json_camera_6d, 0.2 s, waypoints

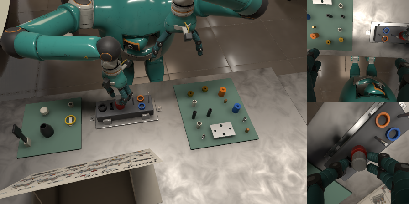R -131 -18 876, -1 57 82, 85 43 -30, 31, tips 0 -25 146, 12 23 147, -12 23 147. L 76 -162 761, -1 57 82, -99 12 -9, 126, tips 0 75 145, 12 -74 147, -12 -74 147. Base. Camera 821, 1 -57 -82
{"right": {"position": [-0.131, -0.018, 0.876], "rotation": [0.526, -0.695, 0.491, 0.851, 0.434, -0.296], "gripper": 0.031, "thumb": [0.000, -0.025, 0.146], "index": [0.012, 0.023, 0.147], "middle": [-0.012, 0.023, 0.147]}, "left": {"position": [0.076, -0.162, 0.761], "rotation": [0.156, 0.811, -0.564, -0.988, 0.124, -0.095], "gripper": 0.126, "thumb": [0.000, 0.075, 0.145], "index": [0.012, -0.074, 0.147], "middle": [-0.012, -0.074, 0.147]}, "base": [0.000, 0.000, 0.000]}

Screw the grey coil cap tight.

{"right": {"position": [-0.131, -0.018, 0.875], "rotation": [0.109, -0.814, 0.571, 0.994, 0.095, -0.054], "gripper": 0.031, "thumb": [0.000, -0.025, 0.146], "index": [0.012, 0.023, 0.147], "middle": [-0.012, 0.023, 0.147]}, "left": {"position": [0.076, -0.162, 0.761], "rotation": [0.156, 0.811, -0.564, -0.988, 0.124, -0.094], "gripper": 0.126, "thumb": [0.000, 0.075, 0.145], "index": [0.012, -0.074, 0.147], "middle": [-0.012, -0.074, 0.147]}, "base": [0.000, 0.000, 0.000]}
